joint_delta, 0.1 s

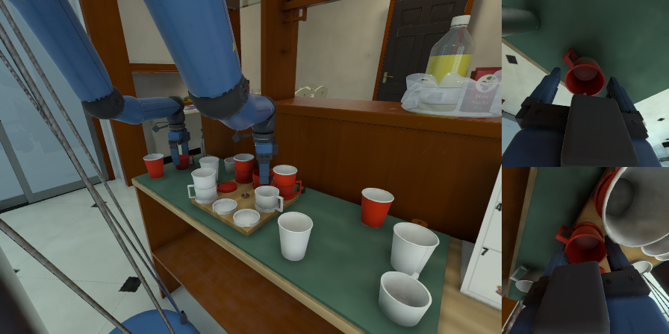R joints -25 27 57 0 -83 71, 539 2 71, 0 0 -100, -71 -70 0, 70. L joints 26 14 73 -1 -87 -80, 474 413 57, 0 1 -100, -81 -59 0, 90. Torso joints 711. Base. Camera -3 -444 393, 68 63 -38, 67 -74 -2

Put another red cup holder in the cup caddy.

R500501491500507500512 L500503485500511500476 B500500500
